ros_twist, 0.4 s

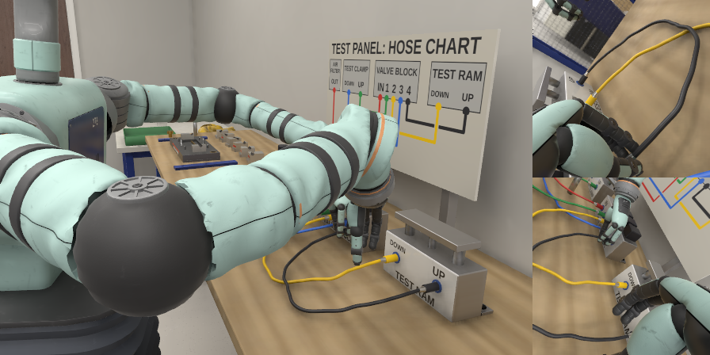R 525 -169 138, 0 0 -100, 54 84 0, 44, tips 13 11 104, 20 68 105, 5 67 105. L 568 109 47, 10 3 -99, -25 97 0, 6, tips 13 -29 105, 20 -46 106, 6 -50 106. Base. Camera 334 -733 411, 9 96 -27, 100 -9 0

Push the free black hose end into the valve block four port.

right_twist: {linear: {x: 0.000, y: 0.000, z: 0.000}, angular: {x: 0.00, y: 0.00, z: 0.00}}
right_gripper: {position: 0.044}
right_thumb: {thumb_x: 0.000, thumb_y: 0.000, thumb_z: 0.000}
right_index: {index_x: 0.000, index_y: 0.000, index_z: 0.000}
right_middle: {middle_x: 0.000, middle_y: 0.000, middle_z: 0.000}
left_twist: {linear: {x: 0.000, y: 0.000, z: 0.000}, angular: {x: 0.00, y: 0.00, z: 0.00}}
left_gripper: {position: 0.000}
left_thumb: {thumb_x: 0.007, thumb_y: -0.065, thumb_z: -0.034}
left_index: {index_x: -0.009, index_y: 0.033, index_z: -0.017}
left_middle: {middle_x: -0.002, middle_y: 0.033, middle_z: -0.016}
cmd_vel: {linear: {x: 0.000, y: 0.000}, angular: {z: 0.000}}
